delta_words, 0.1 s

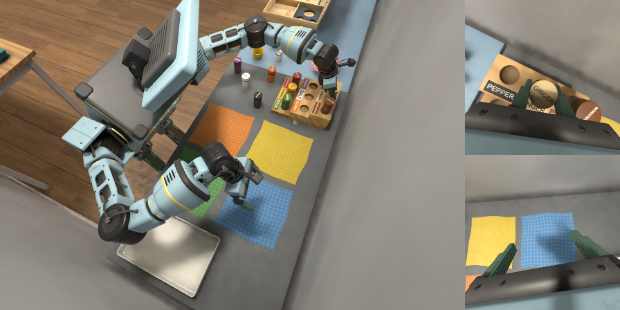R 41 704 224, 48 87 -13, -25 0 -97, 110. L 421 804 703, 43 90 -8, -20 0 -98, 41. Base. Camera 927, -4 89 45, 100 4 0

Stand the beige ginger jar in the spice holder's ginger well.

R right 0 L tipaway 0 open 15 B500500500
